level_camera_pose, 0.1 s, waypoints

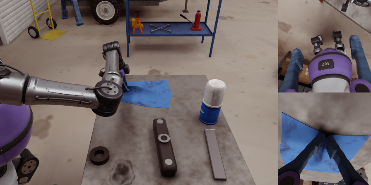R -65 641 940, 25 97 -2, 6 0 100, 3. L -278 311 969, 0 100 0, 71 0 -71, 100. Camera 658, 0 58 82, 100 0 0
R484660485525597498506500600003 L430578492500600500571500429100

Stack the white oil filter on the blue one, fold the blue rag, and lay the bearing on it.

R485648485506600500515499599004
